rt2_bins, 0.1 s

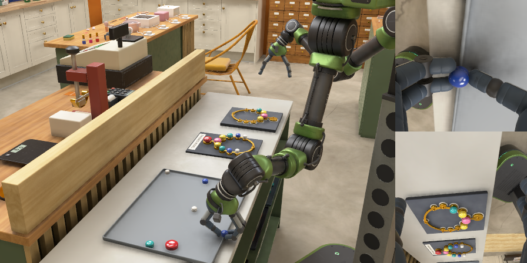R 700 -230 992, -14 22 -97, -84 -54 0, 126, tips 0 -75 146, 12 74 147, -12 74 147. L 32 698 829, -6 -4 -100, 84 54 -7, 12, tips 0 15 129, 12 -13 130, -12 -14 131. Base. Camera -712 1380 1608, 72 -57 -41, -62 -79 0

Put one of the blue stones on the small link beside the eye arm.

0 128 128 128 128 128 128 0 128 128 128 128 128 128 128 128 128 128 128 130 128 128 128 255 128 128 128 128 129 127 128 128 128 128 128 128
